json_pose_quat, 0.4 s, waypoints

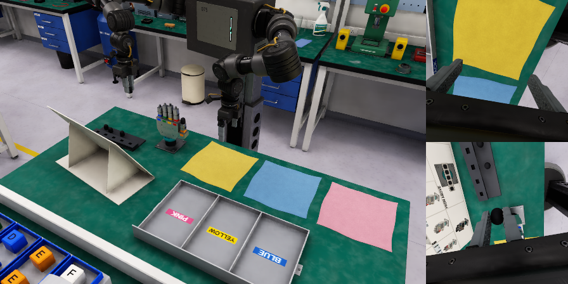R 463 -220 270, 0 0 -100, -98 -17 0, 21. L 350 236 183, 0 0 -100, -98 -18 0, 110. Base. Camera 1250 853 924, -64 -49 -59, -62 79 1
{"right": {"position": [0.463, -0.220, 0.270], "rotation": [0.001, 0.766, -0.643, 0.002], "gripper": 0.021}, "left": {"position": [0.350, 0.236, 0.183], "rotation": [0.001, 0.767, -0.642, 0.001], "gripper": 0.110}, "base": [0.000, 0.000, 0.000]}

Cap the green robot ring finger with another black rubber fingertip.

{"right": {"position": [0.407, -0.073, 0.276], "rotation": [0.002, 0.766, -0.643, 0.001], "gripper": 0.014}, "left": {"position": [0.351, 0.237, 0.182], "rotation": [0.002, 0.767, -0.642, 0.001]}}
